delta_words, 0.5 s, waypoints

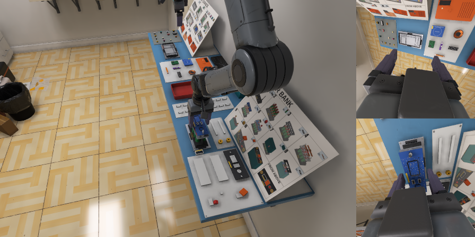R 87 701 633, 0 100 0, 97 0 23, 62. L 0 508 1246, 0 93 36, 12 35 -93, 94. Base. Camera 1622, 0 73 68, 100 0 0

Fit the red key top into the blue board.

R up 6 cw 1 close 7 L right 1 down 1 B500500500
